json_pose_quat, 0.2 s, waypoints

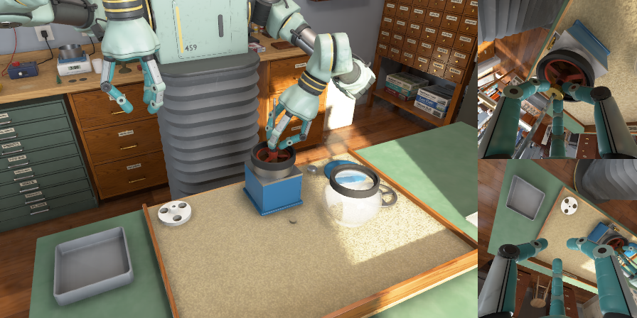R 498 -223 1137, 0 0 -100, -5 100 0, 36, tips 0 -26 147, 22 13 147, -22 13 147. L 458 70 967, -15 -44 -89, 30 83 -46, 24, tips 0 17 145, 20 -10 145, -18 -9 146. Base. Camera 1120 -246 1393, -80 26 -55, 33 94 -3
{"right": {"position": [0.498, -0.223, 1.137], "rotation": [0.001, 0.027, -1.000, -0.001], "gripper": 0.036, "thumb": [0.000, -0.026, 0.147], "index": [0.022, 0.013, 0.147], "middle": [-0.022, 0.013, 0.147]}, "left": {"position": [0.458, 0.070, 0.967], "rotation": [0.038, -0.165, -0.957, 0.236], "gripper": 0.024, "thumb": [0.000, 0.017, 0.145], "index": [0.020, -0.010, 0.145], "middle": [-0.018, -0.009, 0.146]}, "base": [0.000, 0.000, 0.000]}

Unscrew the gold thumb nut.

{"right": {"rotation": [-0.001, 0.026, -1.000, 0.000], "index": [0.023, 0.013, 0.147], "middle": [-0.023, 0.013, 0.147]}, "left": {"position": [0.454, 0.070, 0.967], "rotation": [-0.045, 0.183, -0.953, 0.239], "gripper": 0.009, "thumb": [0.000, 0.011, 0.142], "index": [0.010, -0.005, 0.141], "middle": [-0.007, -0.003, 0.140]}, "base": [0.000, -0.001, 0.000]}
